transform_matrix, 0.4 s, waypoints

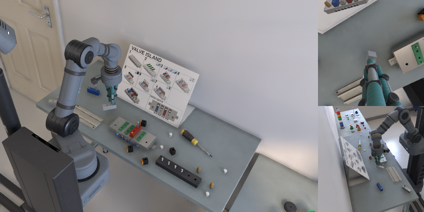R 478 181 953, 0 1 -100, 24 -97 -1, 9. Base. Camera -434 -607 2087, 63 35 -69, 55 -83 7
matrix: 0.970 0.242 0.004 0.478 0.242 -0.970 0.008 0.181 0.006 -0.007 -1.000 0.953; gripper: 0.009
base: 0.000 0.000 0.000

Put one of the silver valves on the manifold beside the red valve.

matrix: 0.847 0.531 -0.001 0.452 0.531 -0.847 0.003 0.085 0.001 -0.003 -1.000 0.971; gripper: 0.000
